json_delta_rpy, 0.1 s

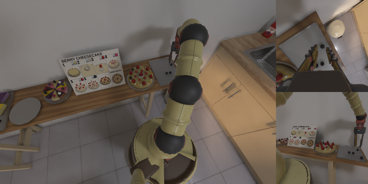R 558 -509 71, 0 0 -100, -64 -77 0, 32. Base. Camera 35 152 865, 43 -24 -87, -49 -87 0

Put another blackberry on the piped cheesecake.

{"arm": {"position": {"x": -0.1, "y": -0.4, "z": -9.2}}}
